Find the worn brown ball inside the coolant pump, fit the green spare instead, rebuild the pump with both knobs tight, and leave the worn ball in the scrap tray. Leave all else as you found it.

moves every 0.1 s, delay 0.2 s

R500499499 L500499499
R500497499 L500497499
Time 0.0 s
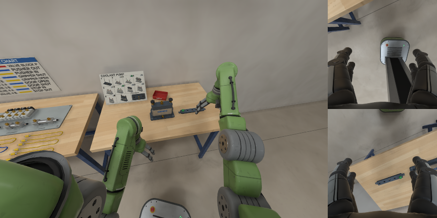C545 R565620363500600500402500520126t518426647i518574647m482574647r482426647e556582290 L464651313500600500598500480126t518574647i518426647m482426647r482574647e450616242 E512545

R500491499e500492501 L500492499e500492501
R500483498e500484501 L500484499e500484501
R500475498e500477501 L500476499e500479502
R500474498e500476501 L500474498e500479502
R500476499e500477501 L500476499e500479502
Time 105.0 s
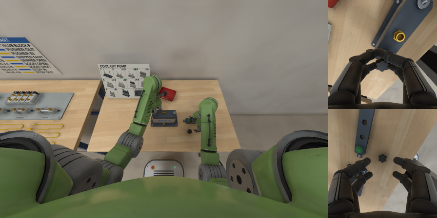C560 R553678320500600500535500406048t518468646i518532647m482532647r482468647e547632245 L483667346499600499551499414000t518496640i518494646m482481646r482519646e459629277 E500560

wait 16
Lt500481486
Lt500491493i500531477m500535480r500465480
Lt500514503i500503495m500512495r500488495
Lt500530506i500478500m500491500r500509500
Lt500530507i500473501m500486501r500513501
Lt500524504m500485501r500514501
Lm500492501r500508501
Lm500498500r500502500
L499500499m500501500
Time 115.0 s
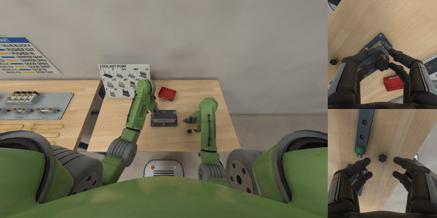C560 R553678321500600500535500406048t518468646i518532647m482532647r482468647e547632245 L476666340500600501420500560021t518519647i518482647m482477647r482523647e455621268 E500560

L505500499501464500500r500477491
L505500499501465500500m500526490
L505499500500465500500m500526489r500476490
L504499501500465499500m500527489r500475490
L505499502500465500500
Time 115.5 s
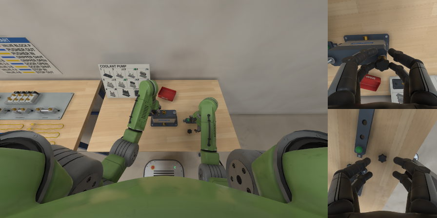C560 R553678321500600500535500406048t518468646i518532647m482532647r482468647e547632246 L479666339499600501400499499021t518519647i518482647m482477647r482523647e455625269 E500560

L505499503500464500500m500528488r500474489
L505499503500465500500m500529488r500473489e503499505
L504499504501465500500
L503499504501465500500m500529488r500471488e502498504
L503498504500465500500
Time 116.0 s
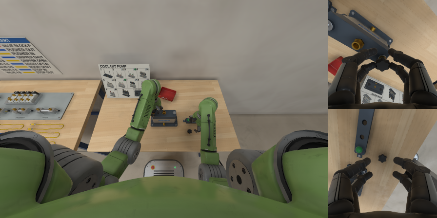C560 R552679321500600500535500406048t518468646i518532647m482532647r482468647e547633245 L482667340499600500421499438021t518519647i518482647m482478647r482523647e457628271 E500560

L502499504500465500500m500530487r500470487
L502499505501464500500r500469487e502499505
L501499505501464500500r500468487
L501499504501465500500m500530487r500467486
L500499504500465500500m500531487r500466486
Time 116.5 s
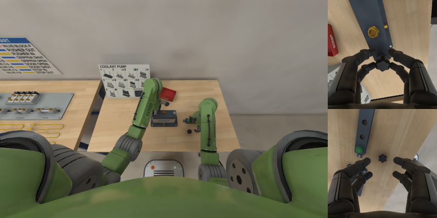C560 R552679321500600500535500406048t518468646i518532647m482532647r482468647e547632245 L483667343498600499476499403021t518519647i518482647m482479647r482524647e458628273 E500560

L499498504500466500500m500531486r500466485
L499498504501470500500m500532486r500465485
L499498503501474500500
L499498502500481500500m500533485r500464484
L500498501500487500500
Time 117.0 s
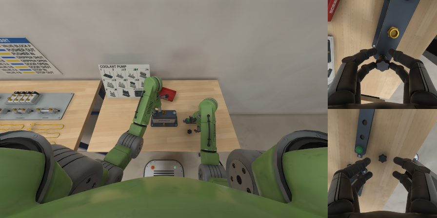C560 R553679321500600500535500406048t518468646i518532647m482532647r482468647e547632245 L483667345499600499535500407021t518519647i518482647m482478647r482523647e459629276 E500560

L501498500501493500500r500463483
Lm500534484
L501498499500500500500m500535484r500462482
hold
Lm500536483
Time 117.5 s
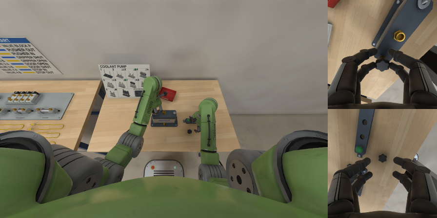C560 R553679321500600500535500406048t518468646i518532647m482532647r482468647e547632245 L483667346499600499551500414021t518519647i518482647m482478647r482523647e459630277 E500560

Lt500502500i500497500m500534483r500464482
Lt500508500i500492500m500529485r500469484
Lt500512500i500487500m500523488r500475487
Lm500521488r500476487
Lm500520489r500478488
Lm500518490r500480489
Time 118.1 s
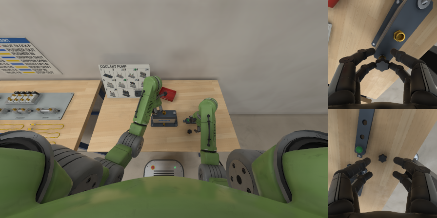C560 R553679321500600500535500406048t518468646i518532647m482532647r482468647e547632245 L483667346499600499551499414036t518527647i518475647m482477647r482523647e459630277 E500560

Lm500517492r500482491
Lm500516493r500483492
Lm500514494r500485493
Lm500513495r500486494
Lm500511496r500488495
Lm500510496r500489496
Lm500508497r500491497
Lm500507498r500492497
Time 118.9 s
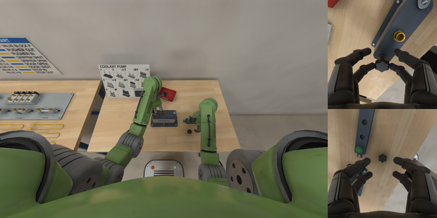C560 R553679320500600500535500406048t518468646i518532647m482532647r482468647e547632245 L483667346500600499551499414047t518531647i518468647m482477644r482523644e459630277 E500560

Lm500505498r500494498
Lm500504499r500495499
Lm500502500r500496499
Lm500501500r500498500
Lm500499500r500499500
Lm500498500r500501500
Lm500497501r500502500
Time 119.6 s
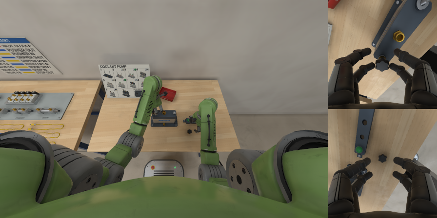C560 R553679321500600500535500406048t518468646i518532647m482532647r482468647e547632245 L483667346499600499551500414047t518531647i518468647m482475645r482525645e459630277 E500560

Lm500496501r500503500
L499500499500501500500m500495501r500505501
L500500498500506500500m500496501r500505502
L500500497500513500500
L500500495500523500500
L501500493500533500500m500499500r500501500
L501500492500541500500e498493491
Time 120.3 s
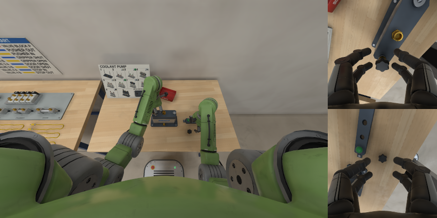C560 R552679321500600500535500406048t518468646i518532647m482532647r482468647e547632245 L483667346499600499543500409047t518531647i518468647m482469646r482531647e459630277 E500560

L499499491500546500500
L498499491500549500500
L497499492500550500500
L495499493500550500500
L494499493500550500500
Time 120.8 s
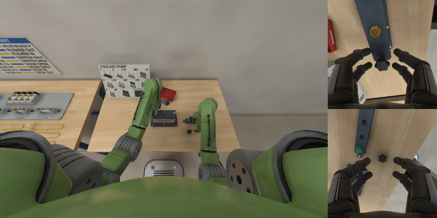C560 R552679321500600500535500406048t518468646i518532647m482532647r482468647e547632245 L483667342499600500468500405047t518532647i518468647m482468647r482532647e458627273 E500560

L494500494500550500500
L493500495499550500500
L492500497500550500500
L491500498500550500500e496489495
L491500499500550500500
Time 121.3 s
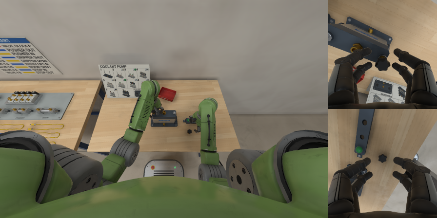C560 R553679321500600500535500406048t518468646i518532647m482532647r482468647e547632245 L480667339500600501405500468047t518532647i518468647m482468647r482532647e456624268 E500560

L491500501500550500500
L493500503500550500500
L494499504500550500500
L496499505501549500500
L497500506501549500500
